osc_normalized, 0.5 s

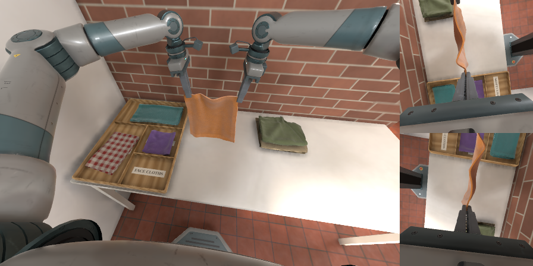R 667 -90 1191, 0 10 -99, 100 0 0, 3. L 669 136 1192, 0 -18 -98, -100 1 0, 3. Base. Head 8 50. Camera 134 11 1577, 63 9 -77, 14 -99 0

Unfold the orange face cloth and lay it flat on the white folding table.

[0.000, 0.000, 0.000, 0.000, 0.000, 0.000, 0.91, 0.005, -0.006, -0.001, 0.000, 0.001, 0.011, 1.00, 0.000, 0.000, 0.000, 0.000, 0.000]
